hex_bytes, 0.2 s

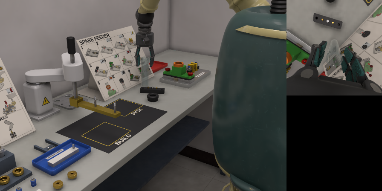R 6 473 1566, 0 100 -1, -98 0 18, 54. Base. Camera 1449, 0 38 92, 100 0 0

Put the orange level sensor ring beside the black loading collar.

7FF8017B580080080085A800800800
